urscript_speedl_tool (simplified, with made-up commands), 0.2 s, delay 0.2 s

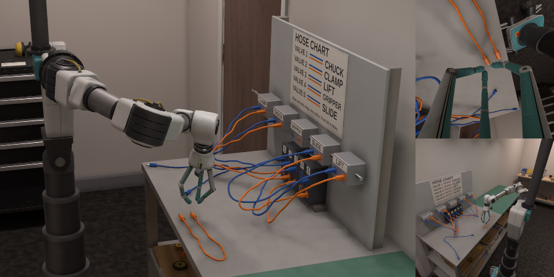R -29 953 2022, -9 97 25, -79 -22 58, 13, tips 0 -7 199, 22 13 199, -6 3 199. Base. Camera 1025, 0 34 94, 100 -1 0

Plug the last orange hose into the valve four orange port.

speedl(in_tool([0.000, 0.001, 0.004, 0.00, 0.00, 0.00]), a=5)
rq_move(236)
set_thumb([0.000, 0.000, 0.000])
set_index([0.000, 0.000, 0.000])
set_middle([0.000, 0.000, 0.000])
set_base([0.000, 0.000, 0.00])
